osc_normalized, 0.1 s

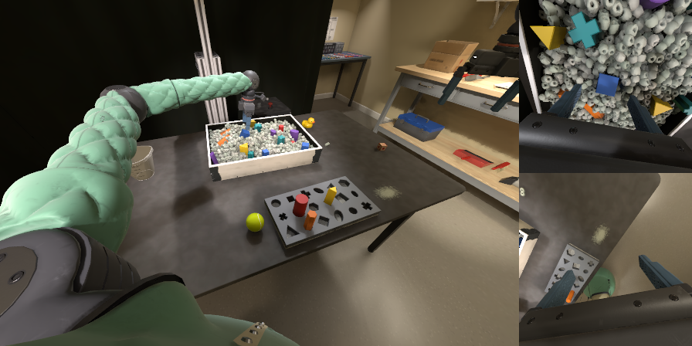R 834 -303 399, 0 0 -100, 0 -100 0, 110. L 898 457 153, -7 11 -99, -78 -62 -1, 80. Base. Head 24 42. Camera 141 35 589, 67 30 -68, 41 -91 0

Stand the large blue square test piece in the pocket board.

[0.000, 0.000, 0.000, 0.000, 0.000, 0.000, -1.00, -0.001, 0.000, -0.031, 0.000, 0.000, 0.000, 0.09, 0.000, 0.000, 0.000, 0.000, 0.000]
